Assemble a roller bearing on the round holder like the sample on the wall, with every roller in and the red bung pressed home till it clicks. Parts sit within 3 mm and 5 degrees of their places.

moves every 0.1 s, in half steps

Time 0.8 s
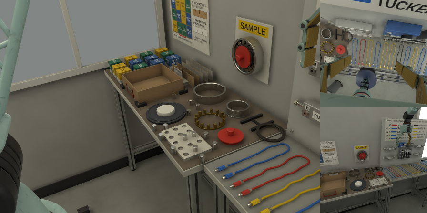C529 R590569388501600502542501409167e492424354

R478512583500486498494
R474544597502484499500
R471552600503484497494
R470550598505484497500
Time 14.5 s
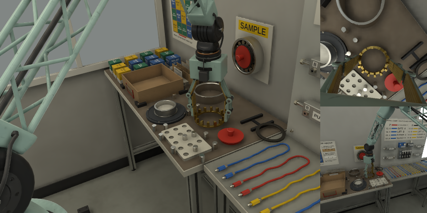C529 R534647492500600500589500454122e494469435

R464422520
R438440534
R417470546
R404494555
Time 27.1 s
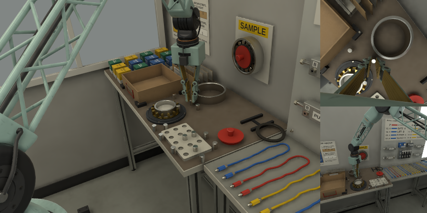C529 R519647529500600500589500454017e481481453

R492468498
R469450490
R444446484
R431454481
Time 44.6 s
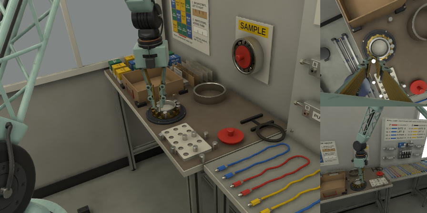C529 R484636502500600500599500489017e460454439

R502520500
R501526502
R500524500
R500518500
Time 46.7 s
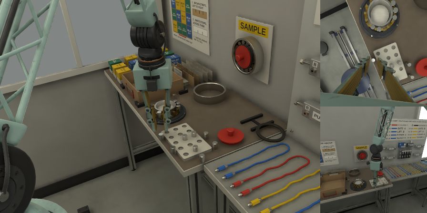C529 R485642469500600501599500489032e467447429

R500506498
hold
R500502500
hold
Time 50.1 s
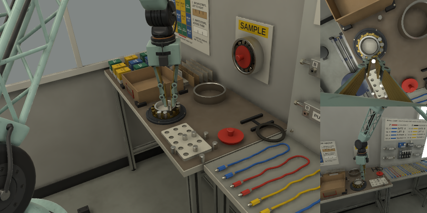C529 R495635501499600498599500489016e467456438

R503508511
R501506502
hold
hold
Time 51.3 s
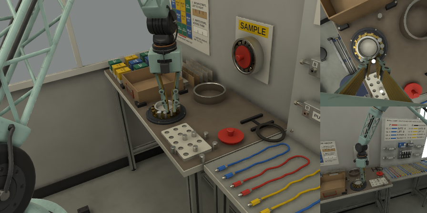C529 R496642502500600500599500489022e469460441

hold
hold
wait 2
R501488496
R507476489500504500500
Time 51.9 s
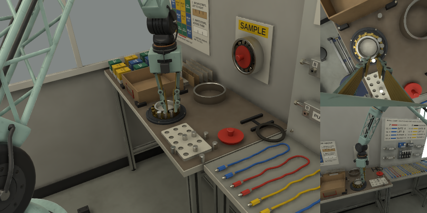C529 R496641502500600500599500489027e469459441

R514478475500518500500
R522490460500530500503
R527498449500536500500
R528498445500538500500
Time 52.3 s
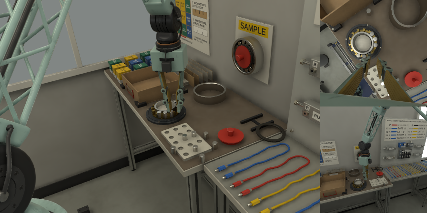C529 R501638494500600500596500471029e472455435

R530500446500538500500
R528500445498538500500
R528500443498538500500
R530500446498538500500
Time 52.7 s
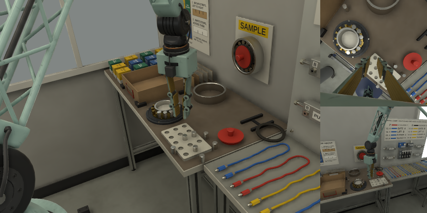C529 R507638483500600501583501445030e477452429

R530502444498536500503
R528502445498536500500
R527502447498538500500
R526504451498536500500
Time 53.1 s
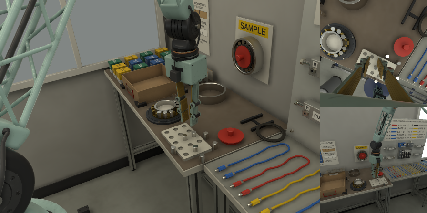C529 R513639471500600501565501424033e482450423

R517510465498522500500
R508518483498510500500
R503516495
hold
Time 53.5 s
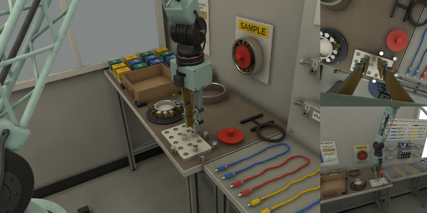C529 R516642466500600501556501417033e486451422

R500502500
hold
hold
hold
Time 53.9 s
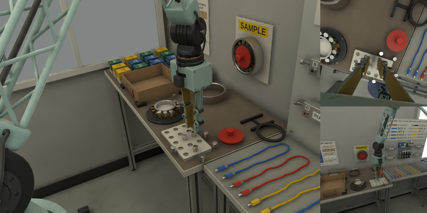C529 R516642466500600500556500417033e486452423

R498510500
R498520500
R498524500
R500518500
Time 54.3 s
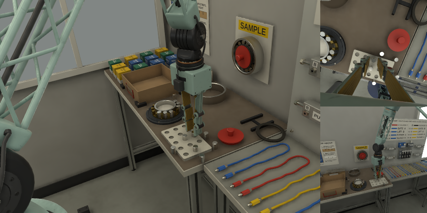C529 R516646466500600500556500417033e487454425

R500510500
hold
hold
R500500500500500500476
R500500500
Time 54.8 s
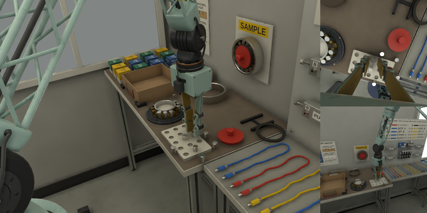C529 R516646466500600500556500417033e487455425

hold
hold
hold
hold
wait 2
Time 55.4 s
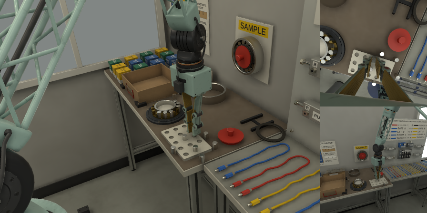C529 R516646466500600500556500417017e487455425

R500484500
R499468506
R489454530
R479454561
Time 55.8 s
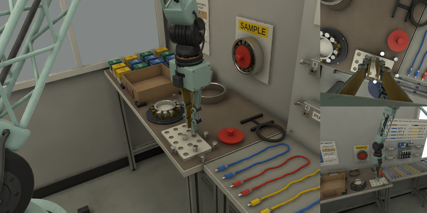C529 R515641468500600501556501417017e484451423

R469466585
R466482597
R465494603
R465494603
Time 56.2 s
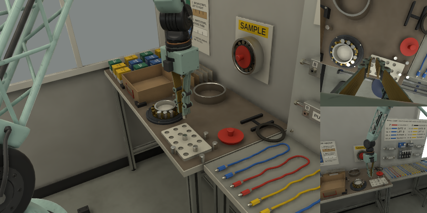C529 R508635488500600498556499417017e476453431

R467494593
R471494577
R479500552
R490506533
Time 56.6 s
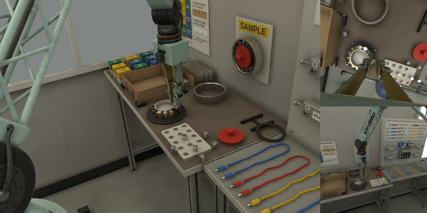C529 R502634503501600499556499417017e470457438

R497508514
R499504504
hold
R500500500
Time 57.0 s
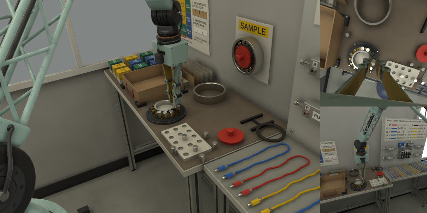C529 R501635506500600500556500417017e470458439

hold
hold
R500510500
R502520500
R502528500
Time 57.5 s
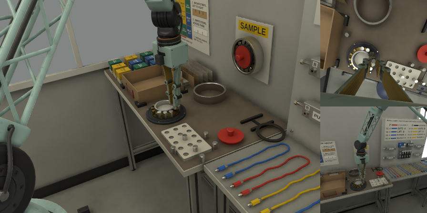C529 R501638506500600500556500417017e471459440

R500526500
R500518500
R500508500500500500510
R500502500
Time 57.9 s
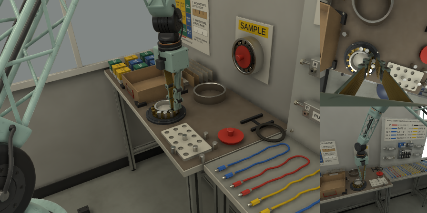C529 R501642506500600500556500417017e472462442

hold
hold
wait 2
R501488494
R502476484500500500503
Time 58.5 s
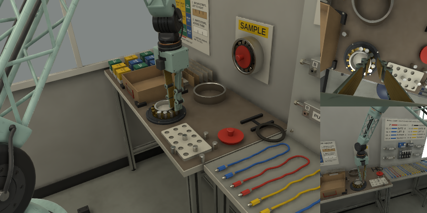C529 R501641505500600500556500417027e472462442

R506476452500500500503
R510490418
R515500399
R513500396
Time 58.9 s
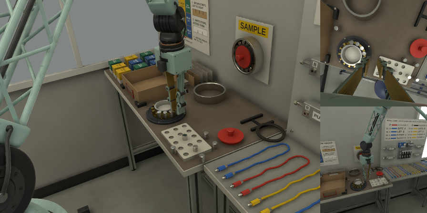C529 R503638491500600501556501417030e474454433

R514502394
R514502394498500500503
R513504406
R509506422
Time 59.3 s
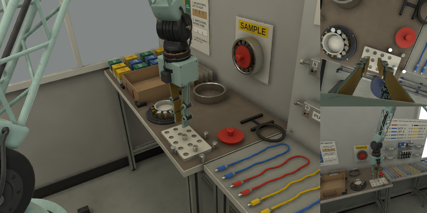C529 R507638469500600502556502417033e479448423

R506512450
R503518478
R499516494
hold
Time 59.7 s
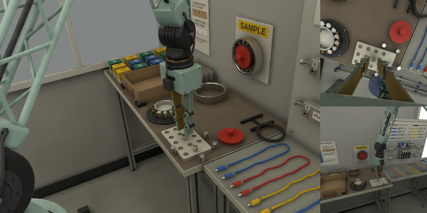C529 R507641462500600502556501417033e481449422

R500502500
hold
hold
hold
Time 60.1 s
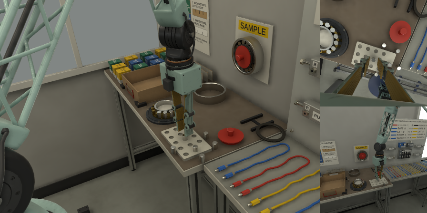C529 R507642462500600500556500417033e481449422

R498510500
R498520500
R500524500
R500518500
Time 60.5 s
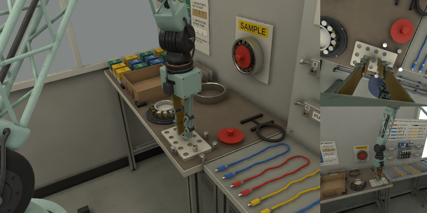C529 R507646462500600500556500417033e483451425

R500510500500500500500
hold
hold
R500500500500500500476
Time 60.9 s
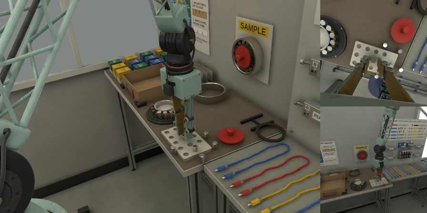C529 R507646462500600500556500417033e483452425

hold
hold
hold
hold
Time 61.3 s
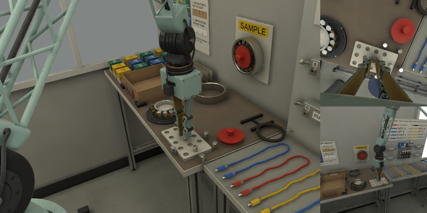C529 R507647462500600500556500417017e483452425

hold
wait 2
R500484500
R497466503
R487444521
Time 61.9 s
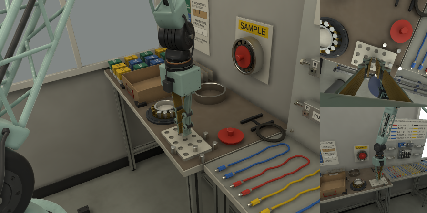C529 R507643462500600500556500417017e482450423

R475438545
R457456568
R448484586
R442502595
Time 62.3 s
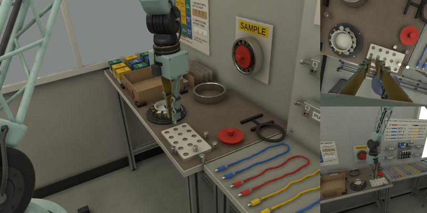C529 R499634475501600499556499417017e471446425

R442502595
R442500595
R442500593
R447500584
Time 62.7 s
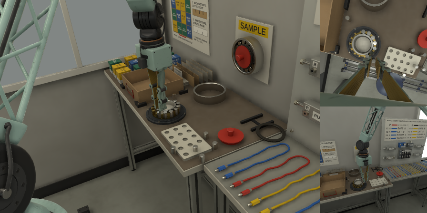C529 R485634497501600498556498417017e462451435

R456502570
R470506548
R482508531
R493506513
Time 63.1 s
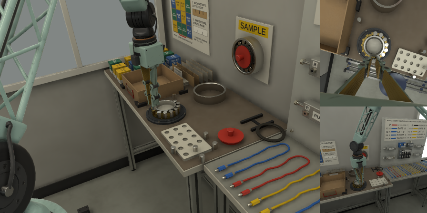C529 R479635506501600499556499417017e457455441

R499506504
hold
hold
hold
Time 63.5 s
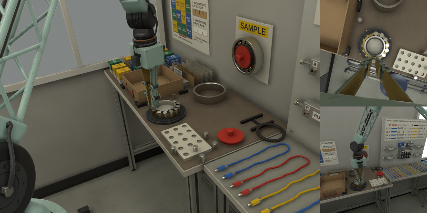C529 R479636506500600500556500417017e457455441

R500510500
R502520499
R502526500
R500522500
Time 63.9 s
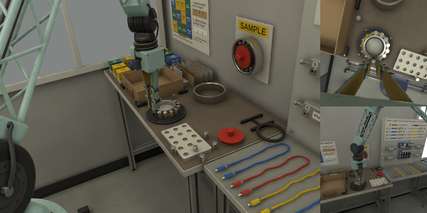C529 R479639506500600500556500417017e458457443

R500516500
R500510500500500500510
hold
hold
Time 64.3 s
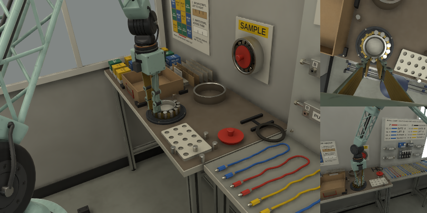C529 R479642506500600500556500417027e458459444

hold
hold
hold
R503488497
R511476488
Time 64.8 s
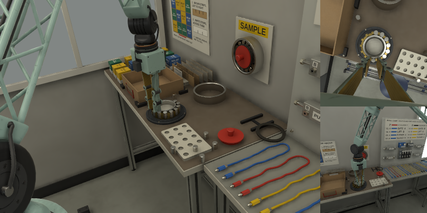C529 R480640506500600500556500417027e458458444

R534478469
R558490448500500500503
R571500435
R574502432
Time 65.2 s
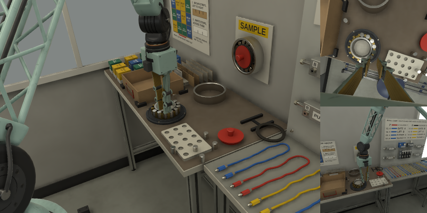C529 R492638495500600500556501417030e465454437

R576502432
R577502430
R577502430
R577504430
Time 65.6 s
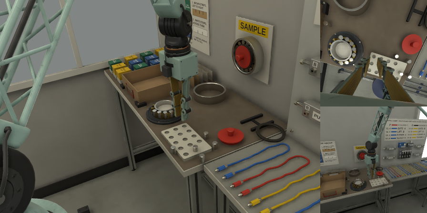C529 R509639480499600501556501417030e477453429

R575504430
R574502434499500498503
R566504440
R553508451
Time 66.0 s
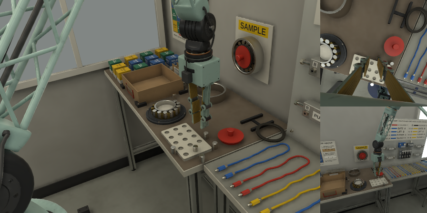C529 R524640467499600502556502417033e488452421

R532514471
R515518487
R505514497
R500506500
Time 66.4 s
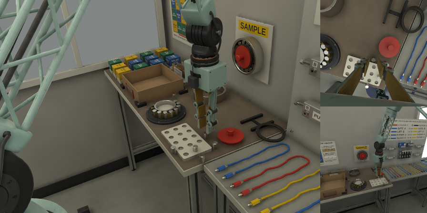C529 R527643464499600501556501417033e493454420

R500502500
hold
R500500500
hold
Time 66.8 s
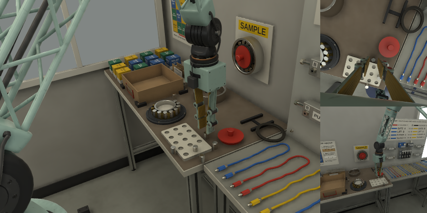C529 R527643464500600500556500417033e492454421

hold
hold
R500510500
R500522502
R500526502
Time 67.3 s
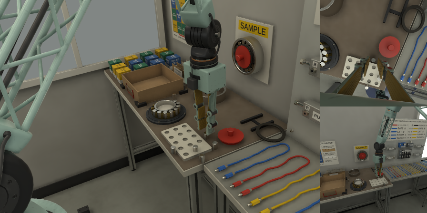C529 R527644464500600500556500417033e493455422

R500520500
hold
R500504500
hold
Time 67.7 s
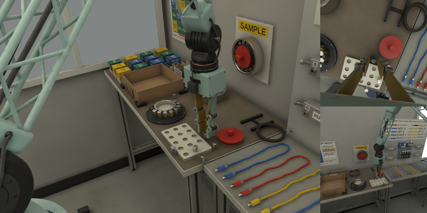C529 R527648464500600500556500417033e494457423

R500500500500500500476
hold
hold
hold
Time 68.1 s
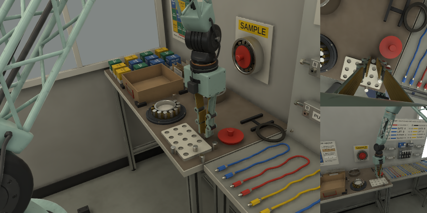C529 R527648464500600500556500417024e494457423

hold
hold
hold
hold
R498482501
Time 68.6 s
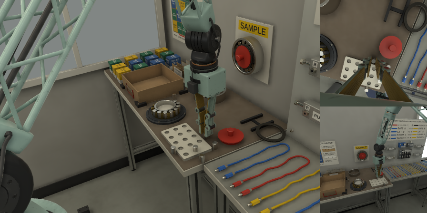C529 R527647464500600500556500417017e494457423

R492464506
R473450524
R453452548
R432464568
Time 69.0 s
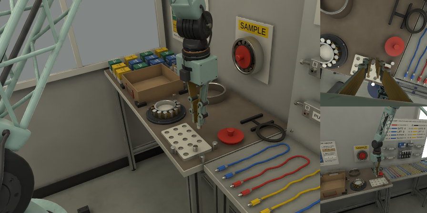C529 R521638469500600501556500417017e487451422

R421482578
R420494581
R420494581
R417494580
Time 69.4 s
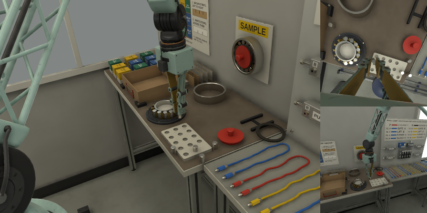C529 R502635488501600499556499417017e473452430

R417494580
R419494579
R421494579
R427496573
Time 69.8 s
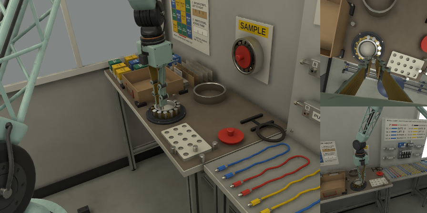C529 R485634504501600499556498417017e461454438

R435498562
R457506543
R478514521
R494514509
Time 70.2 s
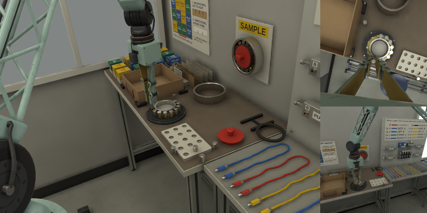C529 R477635512501600499556499417017e455457444

R500508502
hold
hold
hold
